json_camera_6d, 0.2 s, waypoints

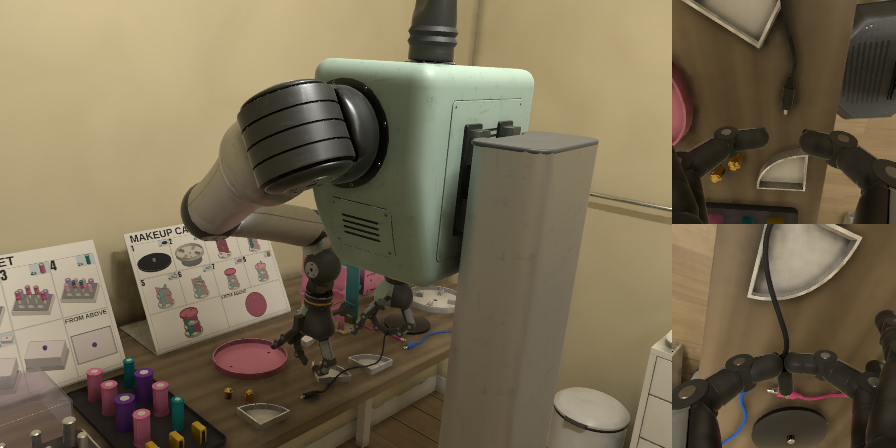R 128 271 1488, -11 94 32, -92 -22 31, 1, tips 0 -10 129, 23 78 145, 0 8 131, -23 78 145. L -55 305 1281, -12 95 29, 64 30 -71, 22, tips 0 21 129, 23 -101 130, 0 -19 131, -23 -101 130. Base. Camera 1492, 6 -96 -27
{"right": {"position": [0.128, 0.271, 1.488], "rotation": [-0.365, 0.264, -0.893, -0.924, -0.217, 0.314], "gripper": 0.001, "thumb": [0.000, -0.010, 0.129], "index": [0.023, 0.078, 0.145], "middle": [0.000, 0.008, 0.131], "ring": [-0.023, 0.078, 0.145]}, "left": {"position": [-0.055, 0.305, 1.281], "rotation": [0.758, -0.102, 0.644, 0.641, 0.300, -0.707], "gripper": 0.022, "thumb": [0.000, 0.021, 0.129], "index": [0.023, -0.101, 0.130], "middle": [0.000, -0.019, 0.131], "ring": [-0.023, -0.101, 0.130]}, "base": [0.000, 0.000, 0.000]}

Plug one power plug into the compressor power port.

{"right": {"position": [0.126, 0.271, 1.488], "rotation": [-0.365, 0.264, -0.893, -0.925, -0.217, 0.314], "gripper": 0.000, "thumb": [0.000, -0.001, 0.123], "index": [0.023, 0.078, 0.145], "middle": [0.000, -0.008, 0.120], "ring": [-0.023, 0.078, 0.145]}, "left": {"position": [-0.056, 0.305, 1.280], "rotation": [0.759, -0.102, 0.644, 0.640, 0.300, -0.707], "gripper": 0.022, "thumb": [0.000, 0.021, 0.129], "index": [0.023, -0.102, 0.129], "middle": [0.000, -0.019, 0.131], "ring": [-0.023, -0.102, 0.129]}, "base": [0.000, 0.000, 0.000]}
